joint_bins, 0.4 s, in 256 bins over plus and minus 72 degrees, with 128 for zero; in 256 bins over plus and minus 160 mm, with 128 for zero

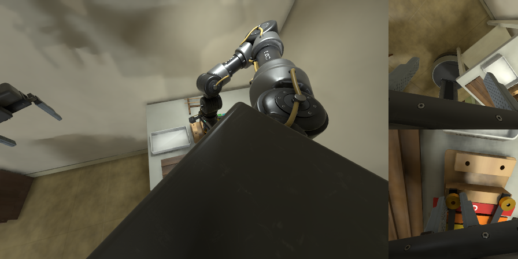R joints 87 66 -123 136 -65 -25 -100, 296 -385 91, 0 0 -100, 96 -27 0, 23. L joints 116 6 -109 72 -84 30 153, 589 102 373, 0 0 -100, 0 -100 0, 110. Torso joints 792. Base. Head -49 57. Camera 96 -53 694, 36 -41 -84, -75 -66 0

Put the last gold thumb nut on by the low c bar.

127 128 128 128 128 127 128 41 128 128 128 128 128 128 128 255 128 128 128 128 128 128
